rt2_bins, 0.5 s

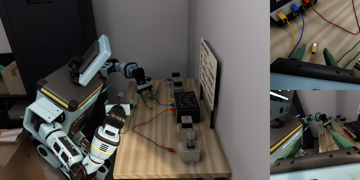R 415 -67 313, -41 89 -19, 91 41 -5, 110. L 396 377 59, 48 -34 -81, -59 -81 -1, 60. Base. Camera 950 -966 938, -39 79 -48, 91 40 -8

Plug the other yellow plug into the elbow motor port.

0 128 128 128 128 128 128 0 129 126 118 128 128 128 177 128 128 128
